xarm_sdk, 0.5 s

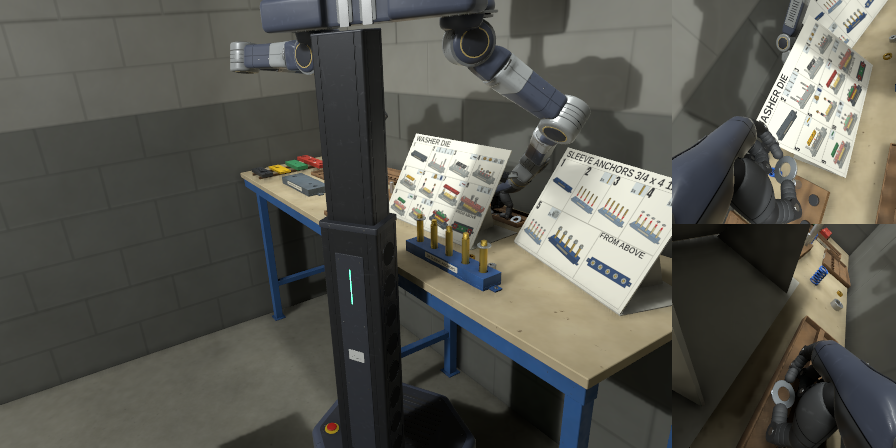R 455 -201 2, -3 2 -100, 45 89 0, 16, tips 17 25 106, 17 68 108, 6 45 64, -10 41 57, -22 41 52. L 375 209 308, 0 0 -100, -34 94 0, 16, tips 17 -25 107, 17 -68 108, 6 -44 67, -10 -42 60, -22 -40 54. Base. Camera -1089 -571 595, 78 51 -35, 52 -85 -8
right.set_servo_cartesian([454.7, -201.3, 2.0, 179.9, -2.0, 153.3])
right.set_gripper_position(145)
right.move_thumb(17.2, 25.1, 106.4)
right.move_index(17.4, 68.0, 107.8)
right.move_middle(6.1, 44.8, 64.0)
right.move_ring(-9.9, 41.4, 57.5)
right.move_little(-21.6, 41.3, 52.3)
left.set_servo_cartesian([375.1, 209.4, 307.8, 179.9, -0.2, -160.0])
left.set_gripper_position(141)
left.move_thumb(16.8, -24.9, 106.6)
left.move_index(17.1, -67.7, 107.9)
left.move_middle(6.0, -43.9, 67.4)
left.move_ring(-9.8, -41.6, 60.0)
left.move_little(-21.8, -40.0, 54.3)
base.move(0.0, 0.0, 0.0)

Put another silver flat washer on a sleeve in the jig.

right.set_servo_cartesian([454.9, -201.6, 7.9, 179.9, -2.0, 153.3])
right.set_gripper_position(9)
right.move_thumb(16.9, 28.4, 105.0)
right.move_index(18.1, 63.2, 106.2)
right.move_middle(6.1, 44.8, 63.9)
right.move_ring(-10.0, 41.5, 57.2)
right.move_little(-21.0, 40.5, 53.0)
left.set_servo_cartesian([375.2, 209.5, 307.7, 179.9, -0.2, -160.0])
left.set_gripper_position(116)
left.move_thumb(16.8, -26.1, 105.6)
left.move_index(17.2, -63.6, 106.3)
left.move_middle(6.0, -44.4, 67.0)
left.move_ring(-9.9, -41.6, 60.0)
left.move_little(-21.6, -40.0, 53.5)
